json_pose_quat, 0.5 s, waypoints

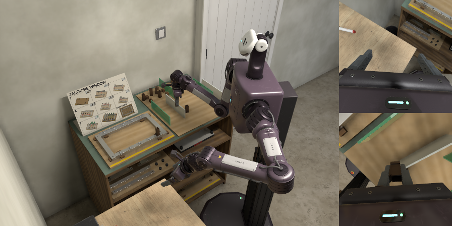R 390 -461 134, 0 0 -100, 9 -100 0, 23. L 474 274 265, 56 -32 -77, -50 -87 0, 110. Base. Camera 502 1242 1425, -3 -78 -63, -100 5 -2
{"right": {"position": [0.390, -0.461, 0.134], "rotation": [0.002, 0.999, 0.046, 0.000], "gripper": 0.023}, "left": {"position": [0.474, 0.274, 0.265], "rotation": [0.090, 0.908, -0.243, 0.330], "gripper": 0.110}, "base": [0.000, 0.000, 0.000]}

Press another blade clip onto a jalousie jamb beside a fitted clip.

{"right": {"position": [0.412, -0.453, 0.134], "rotation": [0.030, 0.997, 0.062, 0.044], "gripper": 0.000}, "left": {"position": [0.473, 0.273, 0.265]}}
